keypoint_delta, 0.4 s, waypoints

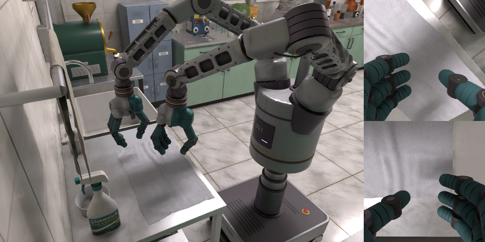R -257 730 1060, 0 100 1, -90 1 -43, 55, tips 0 -43 232, 37 41 234, 0 40 234, -37 40 234. L -37 704 939, -6 99 9, 95 8 -31, 56, tips 0 44 232, 37 -41 235, 0 -41 234, -37 -41 234. Camera 1695, 0 52 86, 100 0 0

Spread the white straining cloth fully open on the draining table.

R538499513505499502496500499t500500499i500500500m500500500r500500500 L507508378515497521500506449t500501501i500500500m500500500r500500500
